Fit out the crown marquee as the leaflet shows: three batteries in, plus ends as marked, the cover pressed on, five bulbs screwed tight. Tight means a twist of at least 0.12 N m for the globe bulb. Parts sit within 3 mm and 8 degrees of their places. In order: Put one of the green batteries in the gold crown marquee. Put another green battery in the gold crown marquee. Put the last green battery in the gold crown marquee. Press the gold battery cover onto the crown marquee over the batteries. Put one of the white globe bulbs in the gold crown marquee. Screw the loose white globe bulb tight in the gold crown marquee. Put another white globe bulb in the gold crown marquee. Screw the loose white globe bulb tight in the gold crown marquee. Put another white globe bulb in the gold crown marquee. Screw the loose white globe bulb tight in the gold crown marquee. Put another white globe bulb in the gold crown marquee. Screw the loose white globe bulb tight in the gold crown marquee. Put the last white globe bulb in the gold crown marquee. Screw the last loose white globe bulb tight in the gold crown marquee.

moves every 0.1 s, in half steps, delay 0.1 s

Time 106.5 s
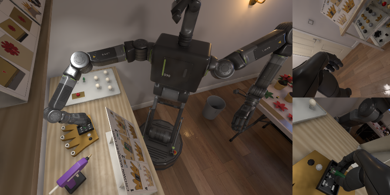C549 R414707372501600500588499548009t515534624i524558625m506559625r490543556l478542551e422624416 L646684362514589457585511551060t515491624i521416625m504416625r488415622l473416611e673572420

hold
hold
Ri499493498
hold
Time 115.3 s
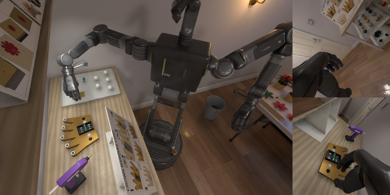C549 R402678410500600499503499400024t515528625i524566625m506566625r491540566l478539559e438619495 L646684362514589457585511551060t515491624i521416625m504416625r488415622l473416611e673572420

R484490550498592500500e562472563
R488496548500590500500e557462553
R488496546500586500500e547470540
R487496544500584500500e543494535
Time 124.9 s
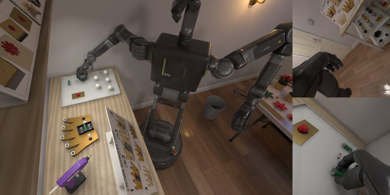C549 R379719489497600499406497467011t515535624i524561626m506562625r491540565l479539559e465628514 L646684362514589457585511551060t515491624i521416625m504416625r488415622l473416611e673572420

Rt501512496i498492498
Rt501509497i499494498m500495498r499500497l501500497
Rr499500497l501500498
Rl500500498
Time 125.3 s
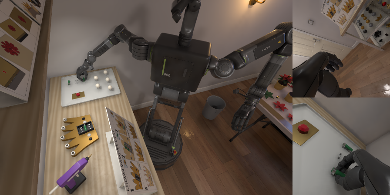C549 R379719489497600499406497466010t515536624i524560626m507561625r490540561l479539555e465628513 L646684362514589457585511551060t515491624i521416625m504416625r488415622l473416611e673572420

Ri499494498r500500497l500500498
hold
Rr500501497l500501498
R502494498
R502478498
R503458496r500501498l500501499
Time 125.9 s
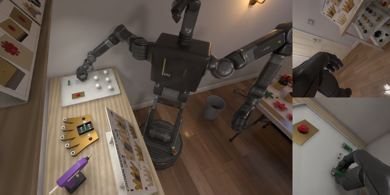C549 R379718489497600499406497467010t515536624i523560626m507561625r490541558l479540552e465627514 L646684362514589457585511551060t515491624i521416625m504416625r488415622l473416611e673572420

R509438477500494500500
R514428452500482500500
R519434425500462500500r500501499l500501499
R521448409500446498500t502511497i499493498
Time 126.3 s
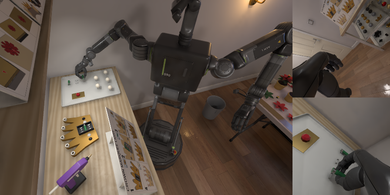C549 R382705480497600499411497454010t515536624i523560626m507561625r490542556l478541551e467619516 L646684362514589457585511551060t515491624i521416625m504416625r488415622l473416611e673572420

R520464405500436498500t502512496m499494498r500501499
R520474407500432500500t502514496i499492498
R519484415500432500500i499492497
R518488419500432498500
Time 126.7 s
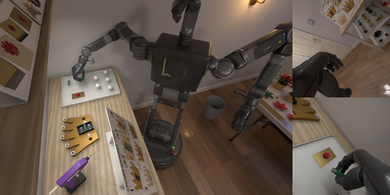C549 R385699464498600499437498422010t515536624i524560626m506560625r490543556l478542551e464626514 L646684362514589457585511551060t515491624i521416625m504416625r488415622l473416611e673572420

R518492421500432498500t501512496i499493497m500495498
R518492423500432500500t501510496i499494498m500496498
R519492427500432500500t501510497i499495499m500496499
R517492429500432500500
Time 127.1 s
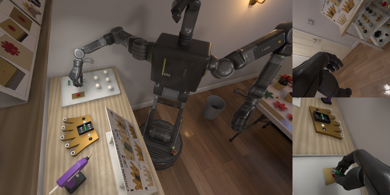C549 R389698448499600498482498402010t515535624i524559625m506560625r490543556l478542551e454631507 L646684362514589457585511551060t515491624i521416625m504416625r488415622l473416611e673572420

R516492432500432500500i499495498
R515492430500432500500
R517494429500432498500
R519496431502432500500
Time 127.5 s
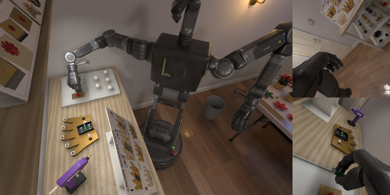C549 R393697432501600498536498407010t515536624i524560625m506561626r490543556l478542551e441630495 L646684362514589457585511551060t515491624i521416625m504416625r488415622l473416611e673572420

R519498429502432500500
R519498429500434500500
R518496431500434500500t502511496i499494498m499495498
R516496432500432500500t502510497m499496498e445444402
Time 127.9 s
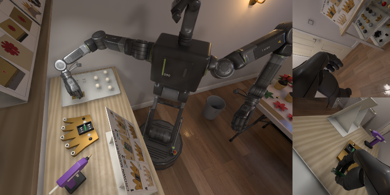C549 R396697419501600499572498430010t515536624i524560625m506561626r490543556l478542551e428624479 L646684362514589457585511551060t515491624i521416625m504416625r488415622l473416611e673572420

R517496429500432500500
R521498425500432500500
R522494423500432502500e475484394 Le500500498
R522494421500432502500e483504395
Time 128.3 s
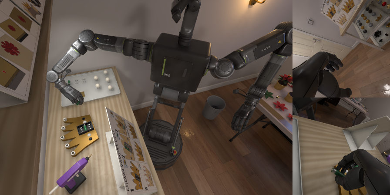C549 R399696405501600500596499473010t515535624i524560625m506560625r490543556l478542551e419615456 L646684362514589457585511551060t515491624i521416625m504416625r488415622l473416611e673572420

R526500416502430500500t501511497e492512392
R528502406500432500500e497508379
R525508398500434500500t501510497
R525518392500438502500
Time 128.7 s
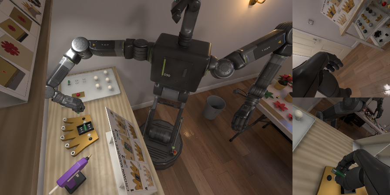C549 R405697384501600500596499528010t515536624i524560625m506560625r490543556l478542551e418617431 L646684362514589457585511551060t515491624i521416625m504416625r488415622l473416611e673572420

R526536404500456502500
R524548422500476500500
R513548456
R502540484t502512496
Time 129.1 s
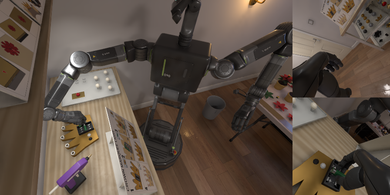C549 R409705368501600501588498548010t515535624i524560625m506560625r490543556l478542551e424625410 L646685361514589457585511551060t515491624i521416625m504416625r488415622l473416611e673572420

R498524498t502514495i499493498m500495498
Rt501510497i499495499m500497499
hold
R500498500500500502500i499494498
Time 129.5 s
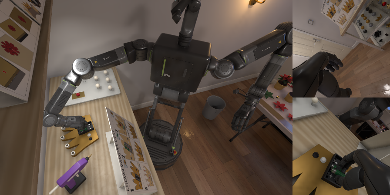C549 R409709368501600501588499547010t515536624i524560626m506561625r490543556l478542551e425627409 L646684362514589457585511551060t515491624i521416625m504416625r488415622l473416611e673572420

Rm500496498
hold
hold
hold
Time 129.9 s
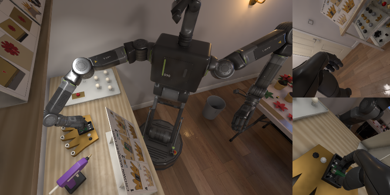C549 R409709368500600501588499548010t515536624i524560625m506561625r490543556l478542551e425627409 L646684362514589457585511551060t515491624i521416625m504416625r488415622l473416611e673572420

hold
R498500498
hold
hold
hold
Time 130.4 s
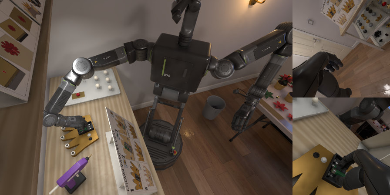C549 R409709368500600501588499548010t515536624i524560625m506561625r490543556l478542551e425627409 L646684362514589457585511551060t515491624i521416625m504416625r488415622l473416611e673572420

R500502500
R500504500500504500500
R502506500500506500500
R502506500500508500500
R500506500500506500500
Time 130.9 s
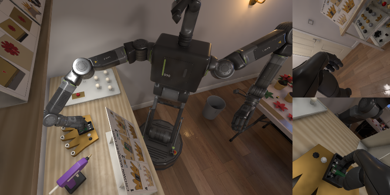C549 R409710369500600501590499544010t515536624i524560625m506561625r490543556l478542551e425628409 L646684362514589457585511551060t515491624i521416625m504416625r488415622l473416611e673572420

R498506498
hold
R500504498
R500506500
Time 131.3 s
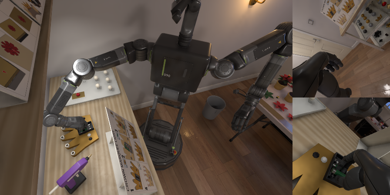C549 R409711369500600501590499543010t515536624i524560625m506561625r490543556l478542551e425628409 L646684362514589457585511551060t515491624i521416625m504416625r488415622l473416611e673572420

R500506500
R502506498
R502506498
R500504498
